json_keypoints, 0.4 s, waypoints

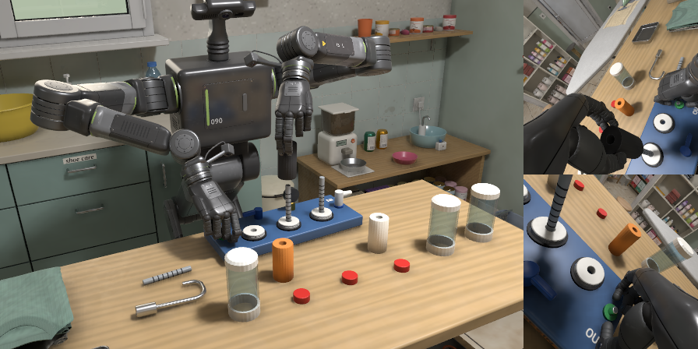R 499 -181 26, 0 0 -100, 97 25 0, 20, tips 17 22 106, 17 72 107, 6 43 74, -10 40 66, -21 39 59. L 515 -27 227, 0 0 -100, -84 54 0, 35, tips 16 -20 124, 24 -69 125, 6 -70 125, -10 -43 56, -22 -42 51. Camera 1400 -473 576, -85 37 -39, 41 91 -3
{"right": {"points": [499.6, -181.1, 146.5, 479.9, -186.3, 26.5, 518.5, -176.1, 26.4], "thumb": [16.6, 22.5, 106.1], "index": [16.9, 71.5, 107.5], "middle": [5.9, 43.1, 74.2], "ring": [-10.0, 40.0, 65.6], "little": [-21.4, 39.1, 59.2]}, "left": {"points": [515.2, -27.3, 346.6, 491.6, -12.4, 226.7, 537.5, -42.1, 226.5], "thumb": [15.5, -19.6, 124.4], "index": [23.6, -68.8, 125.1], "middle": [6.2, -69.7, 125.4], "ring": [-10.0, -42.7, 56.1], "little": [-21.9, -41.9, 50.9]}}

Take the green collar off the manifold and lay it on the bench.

{"right": {"points": [500.0, -181.1, 145.3, 483.1, -185.6, 25.4, 516.2, -176.9, 25.2], "thumb": [17.6, 27.5, 106.1], "index": [17.9, 66.5, 107.5], "middle": [5.9, 43.1, 73.8], "ring": [-10.0, 40.0, 65.7], "little": [-20.9, 38.9, 59.7]}, "left": {"points": [515.2, -27.0, 347.5, 497.8, -16.0, 227.6, 531.4, -37.6, 227.4], "thumb": [16.5, -36.9, 121.2], "index": [22.5, -60.8, 123.1], "middle": [6.0, -59.7, 122.3], "ring": [-10.1, -42.9, 55.9], "little": [-21.5, -41.8, 51.1]}}
